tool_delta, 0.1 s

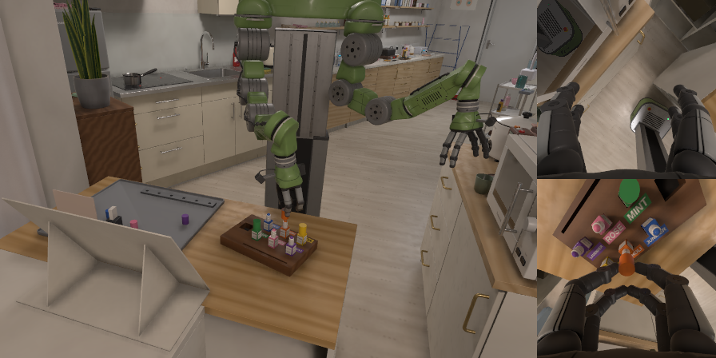R 88 544 936, 17 98 5, -25 -1 97, 17, tips 18 -16 146, 18 17 147, -18 7 144, -18 -5 144. L 638 419 1071, 14 98 -15, -91 6 -41, 126, tips 18 74 147, 18 -74 147, -18 -74 147, -18 74 147. Base. Camera 672, 2 43 90, 100 -4 0

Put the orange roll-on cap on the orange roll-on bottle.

R500500502500500500485t500510496i500483494m500492497r500508497 L500500500500500500500 B500500500
